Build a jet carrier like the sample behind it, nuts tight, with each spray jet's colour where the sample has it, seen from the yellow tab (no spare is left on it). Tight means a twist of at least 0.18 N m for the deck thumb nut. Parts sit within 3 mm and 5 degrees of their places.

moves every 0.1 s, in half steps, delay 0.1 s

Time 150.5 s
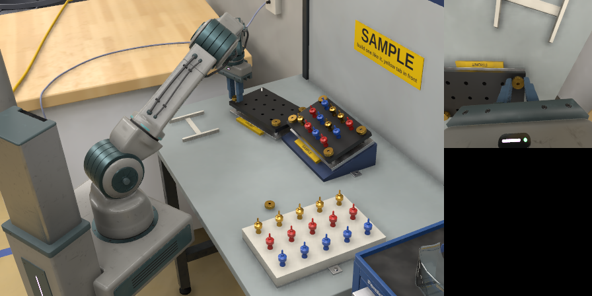C533 R491729674500600500433500574025e482643591

R500502500499548498500
R500502500499598498500
R500502500499622498500e476484510
R500502500500622500500
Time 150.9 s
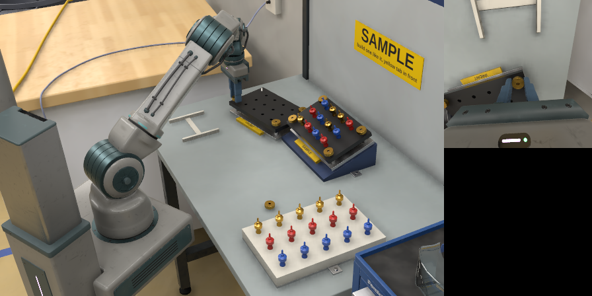C533 R491729674500600500471500596025e480641592

R500502500500622500500
R500502500499622498500
R500502500499622498500
R498502501499622498500
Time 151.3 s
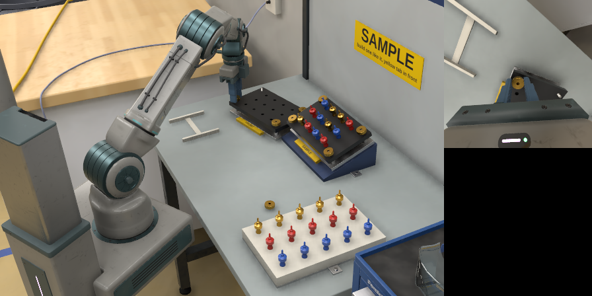C533 R491729674500600500555500584025e474637594

R498502501500622500500
R498502501500620500500
R498502501500620500500
R498502501500622500500
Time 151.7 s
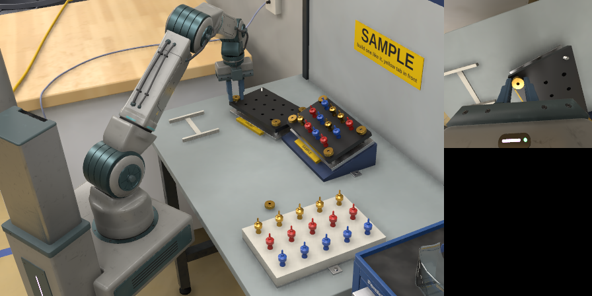C533 R491729674500600500599500512025e467634597

R496502502500622500500
R496502502500622500500
R496502502500622500500
R496502502500622500500
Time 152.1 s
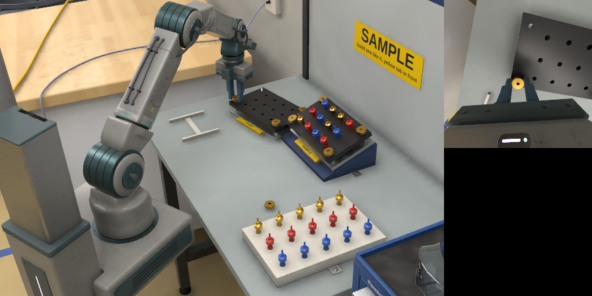C533 R492729674500600500572500431025e461633600

R496502502498622501500
R496502502498622501500e476500516
R497502503500620500500
R495502504500620500500
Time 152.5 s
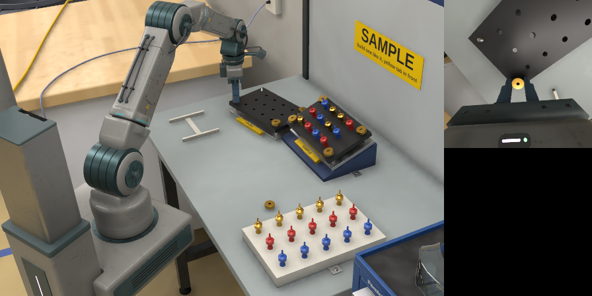C533 R492729674500600500493500400025e455632603

R495502504500622500500
R495502504500622500500
R497502503500622500500
R497502503500622500500
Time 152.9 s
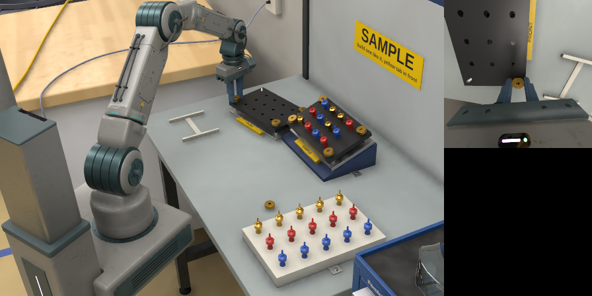C533 R492729674500600500419500442024e449633606

R495502504500620500500
R495502504500612500500
R494502502501572502500
R494502502501528502500
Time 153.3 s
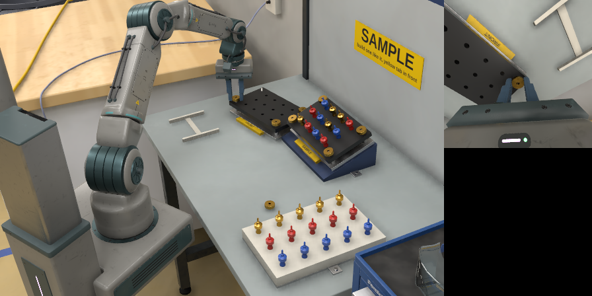C533 R492729674501600500402501520024e443634610

hold
hold
R500500500500500500500
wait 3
R496500502501450502510
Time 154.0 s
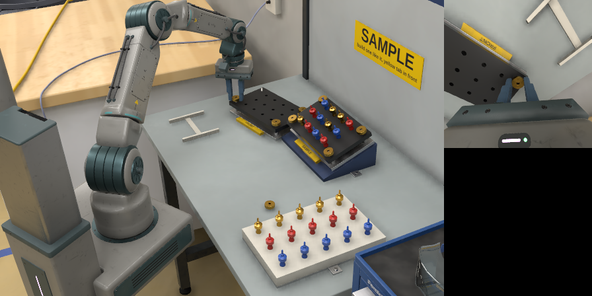C533 R492729674501600500403500525024e442634610

R494502502501402502508
R496502502500378500500
R500500500500378500500
R502498499500378500500
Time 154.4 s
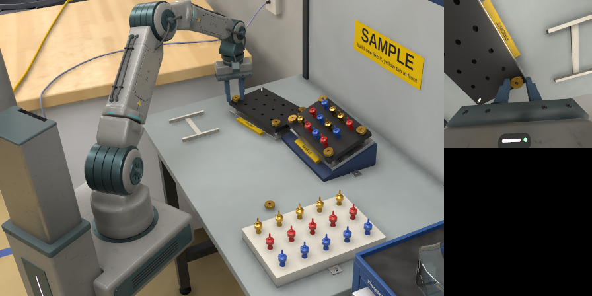C533 R491730674500600500404500471032e445633609

R504498498500378500500
R502500499500378500500
R500500500501378502500
R500500500501378502500
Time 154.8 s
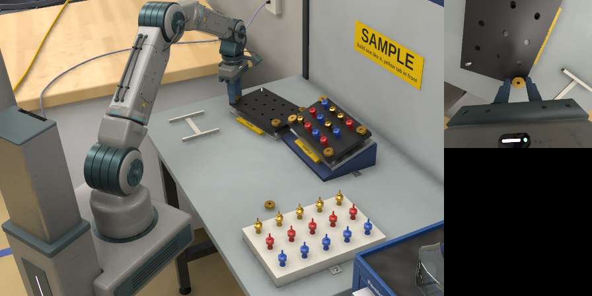C533 R491729674500600500462500408032e451633605

R500500500500378500500
R500500500500380500500
R499500498500380500500
R501500497500378500500e537504481
